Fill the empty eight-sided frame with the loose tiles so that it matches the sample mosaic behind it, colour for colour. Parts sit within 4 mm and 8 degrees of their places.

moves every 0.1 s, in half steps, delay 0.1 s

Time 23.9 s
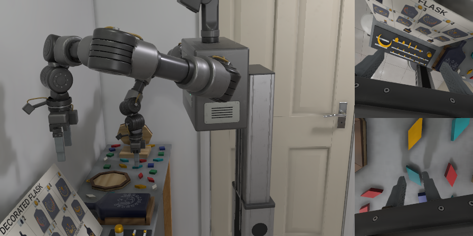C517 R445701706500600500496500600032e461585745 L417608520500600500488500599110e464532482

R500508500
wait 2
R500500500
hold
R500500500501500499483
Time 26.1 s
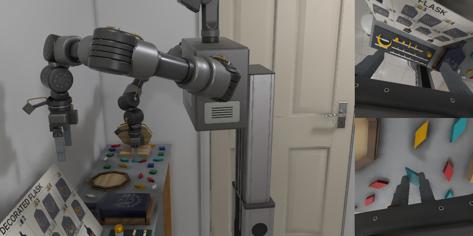C517 R443691702499600500485500599020e459580744 L417608520500600500488500599110e464531482

R488500456500464500500
R489500457500466500500
R491500456500464500500
R491498456500464500500
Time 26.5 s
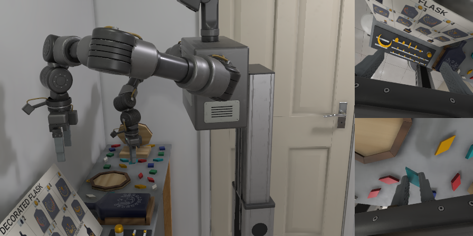C517 R441691693500600500460500592020e452581738 L417609520500600500488500599110e464531482

R488498456500464500500
R489498457500466500500e464500460
R489498457500466500500
R489500457500466500500
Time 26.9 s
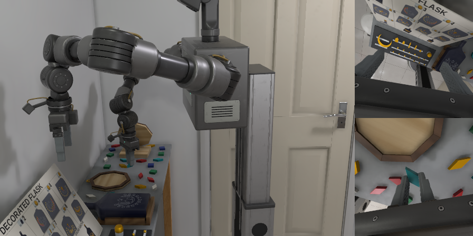C517 R439691683500600500438500578020e445582730 L417609520500600500488500599110e464531482

R489500460500466500500
R491498462500468500500
R492498463500470500500
R492500466500472500500
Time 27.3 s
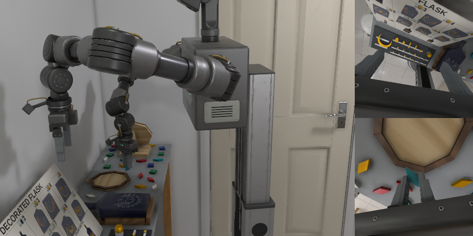C517 R437690675500600500421500561020e439583723 L417608520500600500488500599110e464531482

R492500469500476500500
R492500472500480500500
R493506479500482500500
R496514482500484500500
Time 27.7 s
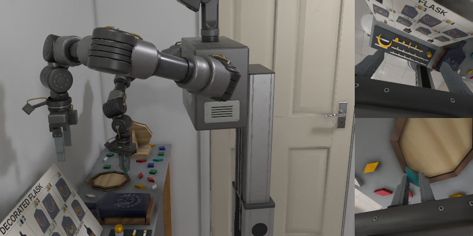C517 R435691669500600500411500546020e436583717 L417609520500600500488500599110e464531482

R499520490
R500522494500496500500
R500518500e497508491
R500514500
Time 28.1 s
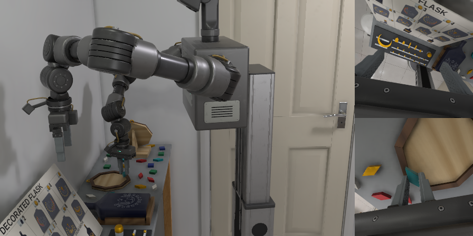C517 R434695667500600500409500541020e435586714 L417609520500600500488500599110e464531482

R500506500
hold
hold
hold
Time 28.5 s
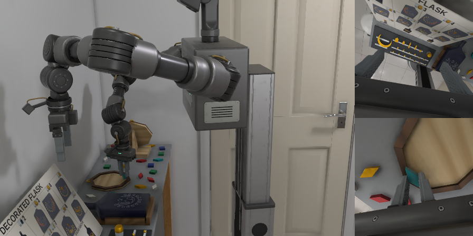C517 R434696667500600500409500541020e435586714 L417608520500600500488500599110e464531482

R500502500
R497506500500502500500
R499510499
R499512499
R500514500
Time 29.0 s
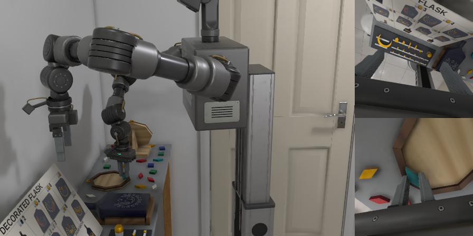C517 R434698667500600500409500542020e435588713 L417608520500600500488500599110e464531482

R500512500
R500508500
R500504500
hold
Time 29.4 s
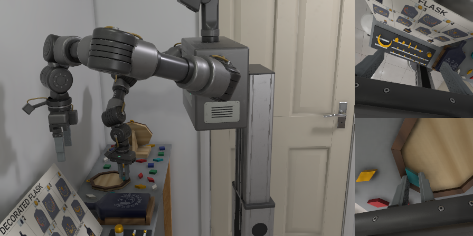C517 R434700667500600500409500542020e435589713 L417608520500600500488500599110e464531482

hold
R500502500500500500515
R500502500500500500512
hold
hold
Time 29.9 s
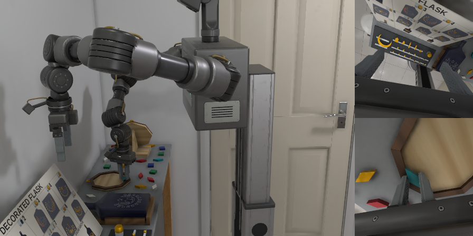C517 R434700666500600500409500542032e435589713 L417608520500600500488500599110e464531482

hold
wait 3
R500496500
R499492501
R499482501
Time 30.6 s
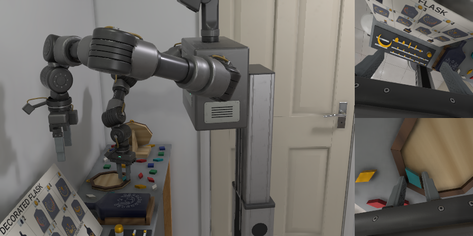C517 R434700667500600500409500542032e435589713 L417608520500600500488500599110e464531482

R500470500
R501462499
R501458499
R500466500
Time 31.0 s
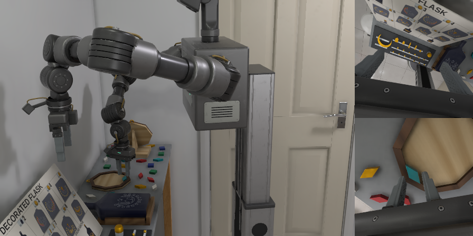C517 R434693667500600500409500542032e435584715 L417608520500600500488500599110e464531482

R500478500
R500488500
hold
hold
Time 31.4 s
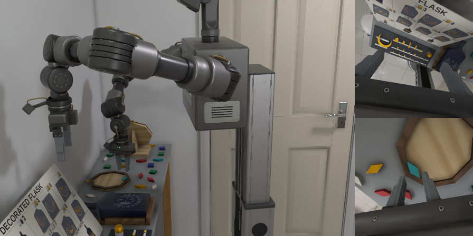C517 R434689667500600500409500542032e435582716 L417608520500600500488500599110e464531482

hold
R506500506500502500500
R511500514500506500500e506496511
R518502530500510500500e512494524
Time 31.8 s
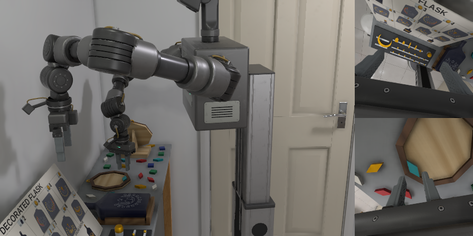C517 R435689668500600500410500543032e435582717 L417609520500600500488500599110e464532482

R523502544500514500500
R535502561500522500500
R544502574500526500500
R550502583500528500500e575508586
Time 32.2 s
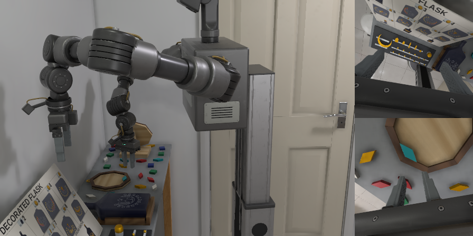C517 R441689680500600500417500556032e443581728 L417609520500600500488500599110e464532482

R553502586500530500500
R553504588500530500500
R551504590500530500500
R551502590500530500500
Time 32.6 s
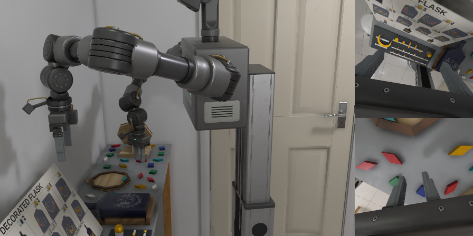C517 R452690698500600500431500573032e461581746 L417608520500600500488500599110e464531482

R551500587500530500500
R550500580500528500500
R544500571500526500500
R539504563500522500500
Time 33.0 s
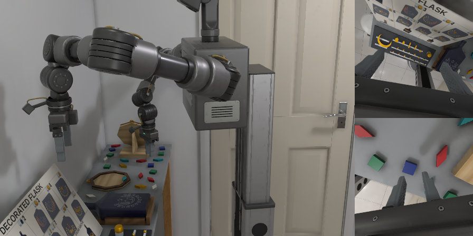C517 R463690715500600500448500585032e479577757 L417608520500600500488500599110e464531482

R535508556500520500500
R526520544500516500500
R518532533501512501500
R511538517
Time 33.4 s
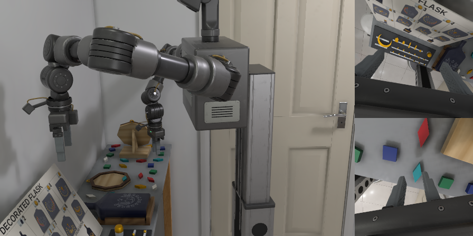C517 R468694725500600500458500591032e487576760 L417608520500600500488500599110e464531482

R503538506500502500500
R500532500
R499524499
R500516500
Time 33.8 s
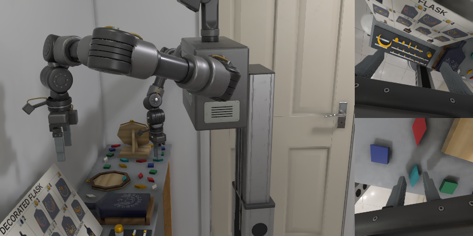C517 R469701726500600500459500591032e484579758 L417609520500600500488500599110e464531482

R499510501
hold
hold
hold
R501500499500500500483
